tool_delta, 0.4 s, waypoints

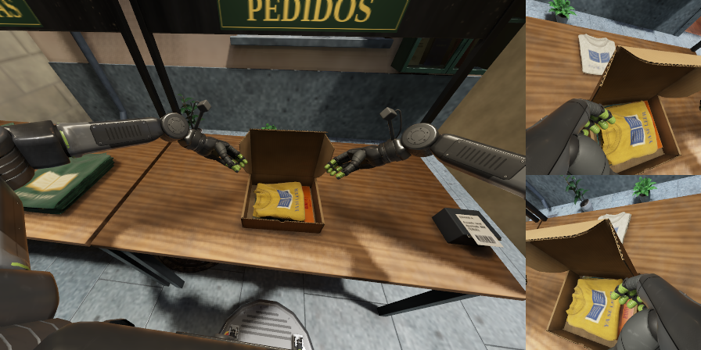R 230 399 401, -79 53 -30, 0 49 87, 77, tips 16 1 125, 21 92 125, 4 94 126, -12 94 122, -27 91 109. L -77 397 429, 72 54 -43, -15 -49 -86, 79, tips 15 0 125, 21 -94 126, 4 -94 126, -12 -93 121, -27 -91 108. Base. Camera 1461, 0 72 69, 100 0 0

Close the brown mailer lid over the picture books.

R487508474490497478466t500518500i500483500m500481500r500480500l499488501 L487490475510497523468t500483500i500516500m500520500r500519500l500512501 B501500500
